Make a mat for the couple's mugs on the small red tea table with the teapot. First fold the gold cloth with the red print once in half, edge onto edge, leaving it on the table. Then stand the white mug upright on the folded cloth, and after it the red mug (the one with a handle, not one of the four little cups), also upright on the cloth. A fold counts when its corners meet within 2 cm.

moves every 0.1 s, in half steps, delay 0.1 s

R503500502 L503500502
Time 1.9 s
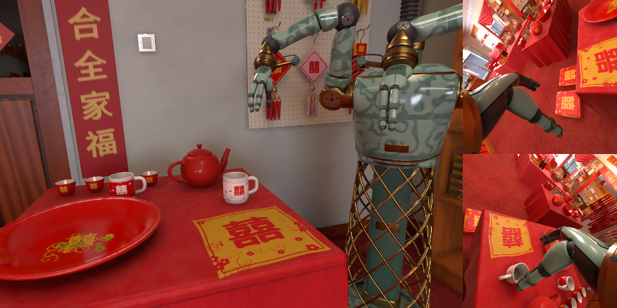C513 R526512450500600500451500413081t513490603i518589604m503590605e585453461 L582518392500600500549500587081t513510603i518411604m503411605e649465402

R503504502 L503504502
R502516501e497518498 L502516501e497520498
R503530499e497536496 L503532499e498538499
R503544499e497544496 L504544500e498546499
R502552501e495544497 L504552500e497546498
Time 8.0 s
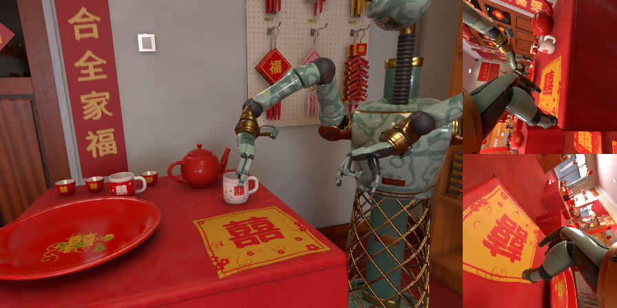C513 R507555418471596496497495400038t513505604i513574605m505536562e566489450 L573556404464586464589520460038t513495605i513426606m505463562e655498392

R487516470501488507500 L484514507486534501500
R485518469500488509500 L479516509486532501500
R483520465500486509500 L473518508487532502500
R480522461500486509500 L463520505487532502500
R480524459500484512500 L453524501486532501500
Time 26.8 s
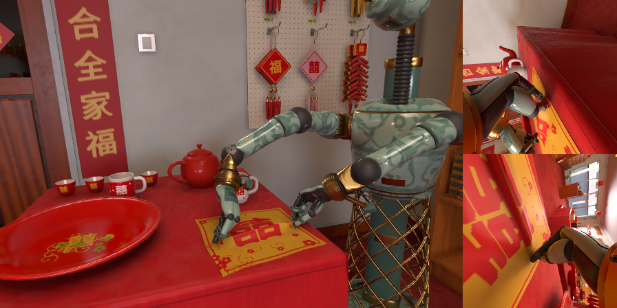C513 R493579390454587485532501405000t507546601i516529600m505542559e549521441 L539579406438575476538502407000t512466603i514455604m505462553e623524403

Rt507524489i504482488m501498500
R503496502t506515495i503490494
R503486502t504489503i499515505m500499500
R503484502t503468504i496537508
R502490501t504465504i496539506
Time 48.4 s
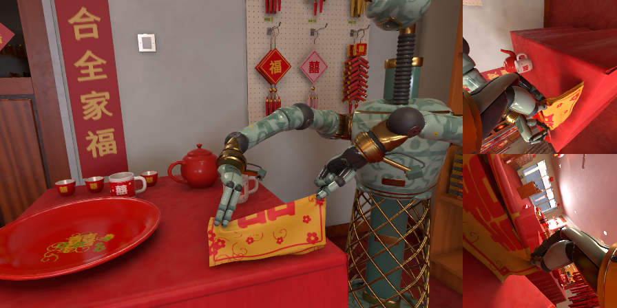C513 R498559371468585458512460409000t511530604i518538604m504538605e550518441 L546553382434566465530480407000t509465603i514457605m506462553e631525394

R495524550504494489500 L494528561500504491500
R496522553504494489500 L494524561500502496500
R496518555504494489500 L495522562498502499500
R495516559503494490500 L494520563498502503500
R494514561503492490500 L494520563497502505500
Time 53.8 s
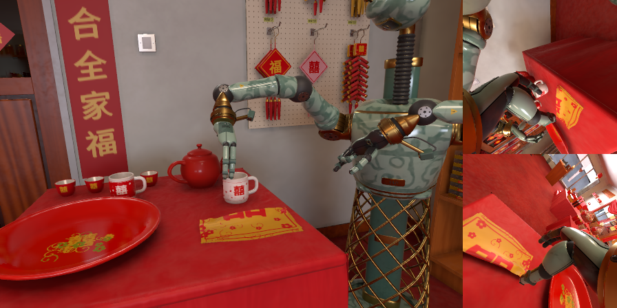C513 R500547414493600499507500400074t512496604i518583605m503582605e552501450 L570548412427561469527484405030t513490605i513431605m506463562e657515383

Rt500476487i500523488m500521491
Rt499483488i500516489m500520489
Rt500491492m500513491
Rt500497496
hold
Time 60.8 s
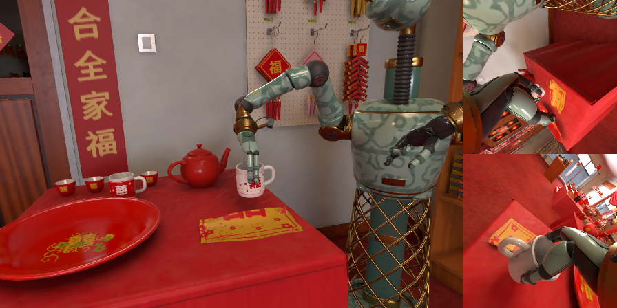C513 R517555427500600500501500400067t512499605i518582606m503576606e563491451 L589539390427561469527484405030t513490605i513431605m506463562e678521381

R542508425
R536526435
R525540455
R515546477
R507542492
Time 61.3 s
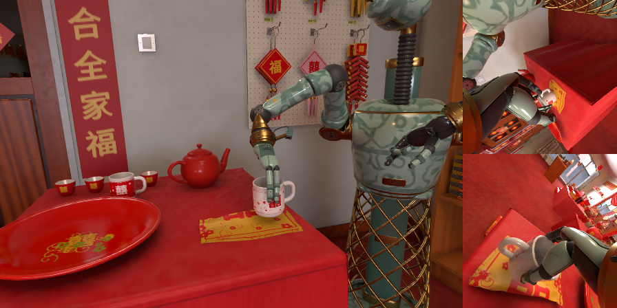C513 R526562410500600500501500400067t512499605i518582606m503576606e571494442 L589539390427561469527484405030t513490605i513431605m506463562e678521381

R503530499
R501516503
hold
hold
Rt503538497i497481502m501481497
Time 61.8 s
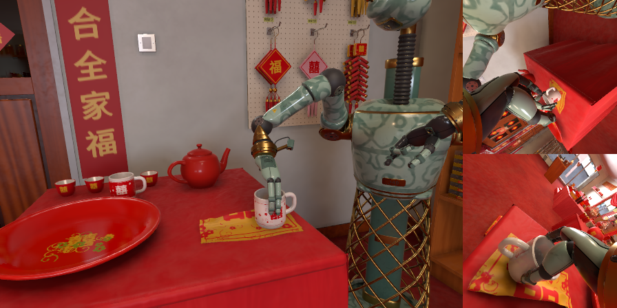C513 R527568410500600500501500400067t512499605i518582606m503576606e570497440 L590539390427560469527484405030t513490605i513431605m506463562e678521381

hold
R502502501t501519501i499490502m501490499
Rt499500500i501500500m501500500
Rt500499500i501501500m500502500
Rt500498500i500501500m500503500
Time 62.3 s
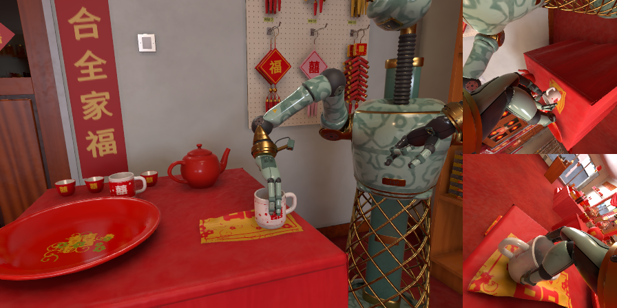C513 R527568409500600500501500400072t512497604i519584606m503577606e570497440 L590539390427561469527484405030t513490605i513431605m506463562e678521381

Rt500498501i500502500m500504500
Rt500494499i500505497m500511499
Rt501495499i499507496
Rt501497499i499507495
Ri499506495
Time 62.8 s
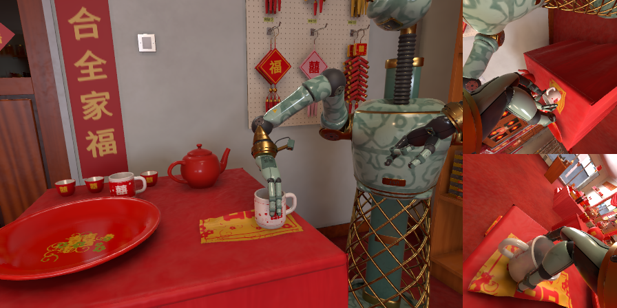C513 R527568409500600500501500400081t512488603i518591603m503588605e570497440 L590539390427561469527484405030t513490605i513431605m506463562e678521381

Rt501500500i499503497
Rt500501500i500498501
Rt500501501i500494504
hold
hold
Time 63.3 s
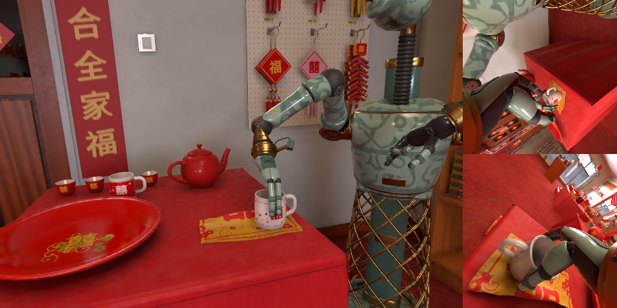C513 R527568409500600500501500400081t513488603i518592603m503589605e570497440 L589539390427561469527484405030t513490605i513431605m506463562e678521381

Ri500499501
R501488503
R501466503
R501444503
R502430501
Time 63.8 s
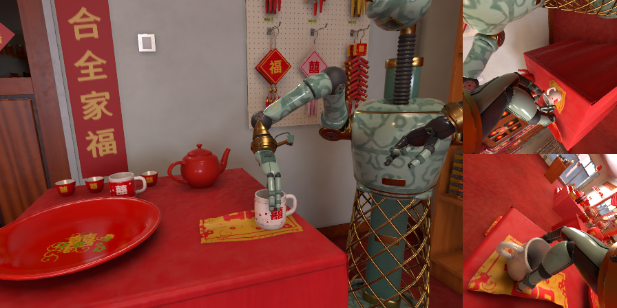C513 R526563410500600500501500400081t513489603i518590604m503589605e571496441 L589539390427561469527484405030t513490605i513431605m506463562e678521381

R489430508502504505500
R469440519503508515500
R449454529505512524500
R437470535508516530500
R433482538509518533500
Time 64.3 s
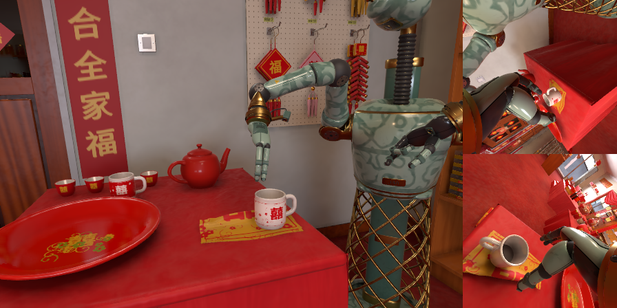C513 R518547414487599504494503400081t513489603i518590604m503589605e574491444 L590539390427561469527484405030t513490605i513431605m506463562e678521381

R433484538509516533500
R430484539509516533500
R430486539508518534500
R431488537508518534500
R431490537509516533500
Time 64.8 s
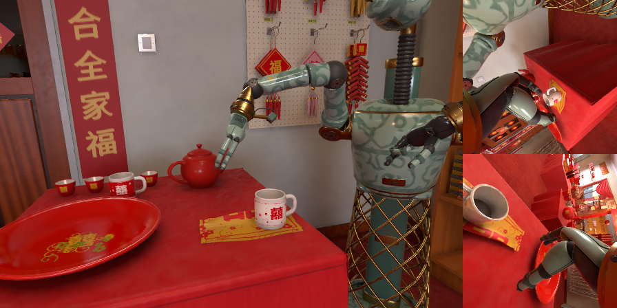C513 R497542425459590516476506403081t513489603i518590604m503589605e572492444 L589539390427561469527484405030t513490605i513431605m506463562e678521381

R431494537509516533500
R431496537508518534500
R431498537508518534500
R431502537508516534500e468518500
R429504536508516534500
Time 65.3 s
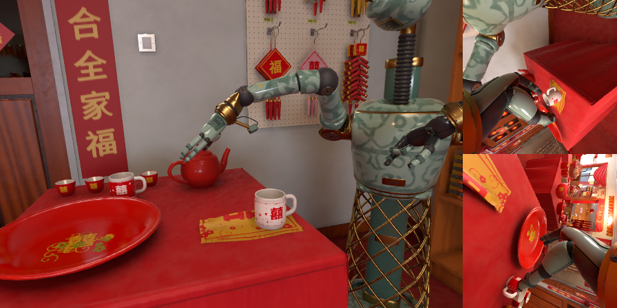C513 R477540435438572531459504409081t513489603i518590604m503589605e566496443 L589539390427561469527484405030t513490605i513431605m506463562e678521381

R430504539508518534500
R431506537508518534500
R434506536509516533500
R443506532508514527500
R457504524506510522500
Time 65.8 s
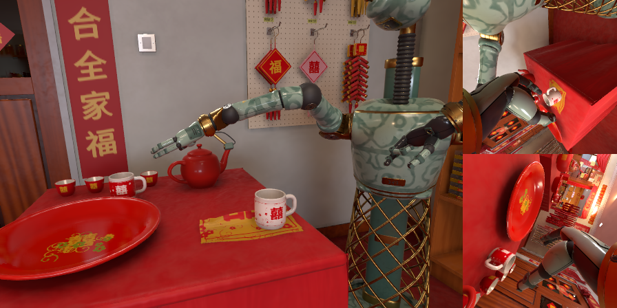C513 R457541445426548547445497416081t513489603i518590604m503589605e555505443 L589539390427561469527484405030t513490605i513431605m506463562e678521381

R475502516503506515500
hold
R501500503501500503500
hold
R503500502
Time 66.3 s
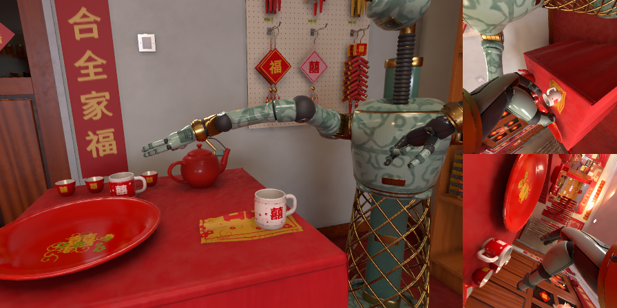C513 R452541448424541551442494419081t513489603i518590604m503589605e551514442 L589539390427561469527484405030t513490605i513431605m506463562e678521381

R504504500 L502504501
R504518500e497520501 L502518501e496520500
R503534502e499538502 L502534501e496538500
R503544502e497548501 L502544501e497548498
R503550502e497552496 L502550501e498548499
